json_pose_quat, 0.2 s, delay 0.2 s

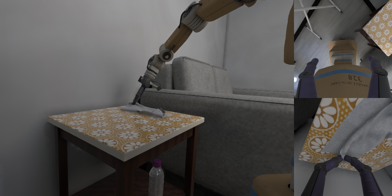R 372 -711 535, 47 8 -88, 13 98 16, 0, tips 0 -7 146, 0 10 147. L 284 -10 919, 0 0 -100, 0 -100 0, 126, tips 0 75 146, 0 -74 147. Camera 386 98 650, -9 -99 -11, -100 9 3
{"right": {"position": [0.372, -0.711, 0.535], "rotation": [0.237, 0.085, 0.966, 0.064], "gripper": 0.000, "thumb": [0.000, -0.007, 0.146], "index": [0.000, 0.010, 0.147]}, "left": {"position": [0.284, -0.010, 0.919], "rotation": [0.000, 1.000, 0.000, -0.002], "gripper": 0.126, "thumb": [0.000, 0.075, 0.146], "index": [0.000, -0.074, 0.147]}}

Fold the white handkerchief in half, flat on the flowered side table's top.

{"right": {"rotation": [0.238, 0.086, 0.965, 0.063], "gripper": 0.007, "thumb": [0.000, -0.013, 0.147], "index": [0.000, 0.014, 0.147]}}
